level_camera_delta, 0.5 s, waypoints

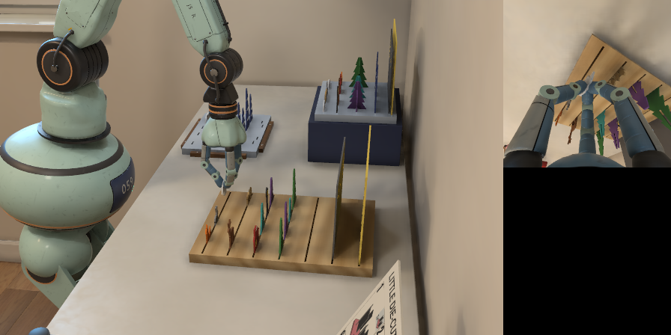R -73 637 1284, -1 100 -7, 98 0 -19, 0, tips 0 -9 146, 5 4 146, -5 4 145. Base. Camera 712, -1 43 90, 100 3 0

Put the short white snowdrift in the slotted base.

R490483682500499501527t500523485i473483475m527483476 B500500500
